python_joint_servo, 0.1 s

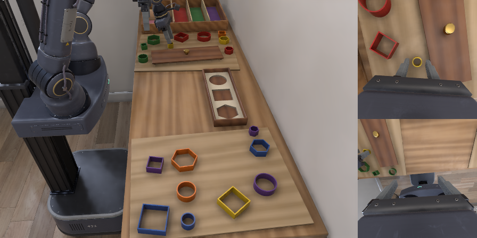R joints -43 31 7 80 -16 86 54, 372 61 288, 0 0 -100, 0 -100 0, 110. L joints 25 23 2 108 -16 28 -28, 465 362 57, 29 -8 -95, -25 -97 0, 44. Torso joints 530. Base. Camera 435 -1019 750, 4 74 -67, 100 -6 -1
right.servo_j([-0.755, 0.536, 0.126, 1.391, -0.288, 1.497, 0.935])
right.gripper.move(0.110)
left.servo_j([0.440, 0.405, 0.032, 1.877, -0.278, 0.493, -0.492])
left.gripper.move(0.044)
torso.move(0.530)
base.move(0.000, 0.000, 0.000)

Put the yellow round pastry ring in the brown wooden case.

left.servo_j([0.441, 0.414, 0.030, 1.879, -0.281, 0.481, -0.492])
